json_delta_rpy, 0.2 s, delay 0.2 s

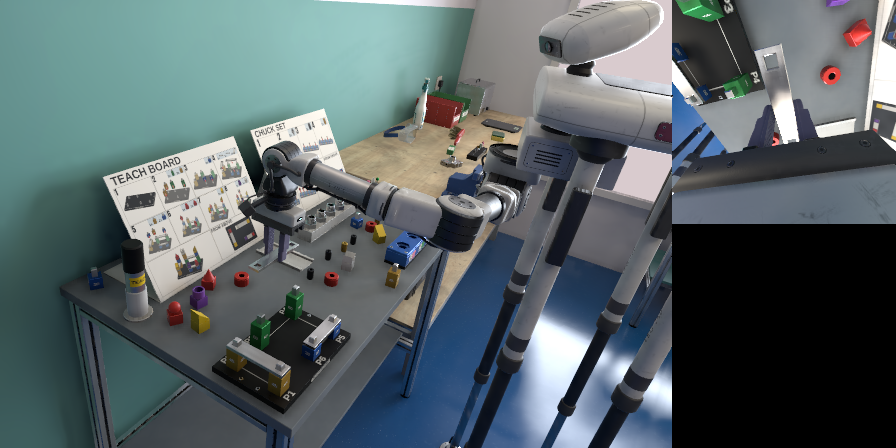R 690 345 1016, 0 0 -100, 98 -19 0, 27. Base. Camera 304 1162 1579, 26 -85 -47, -93 -35 12

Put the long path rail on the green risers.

{"arm": {"position": {"x": -21.3, "y": 32.7, "z": -7.3}, "rotation": {"roll": 0.1, "pitch": 0.0, "yaw": 0.8}, "grip": 0.00}}
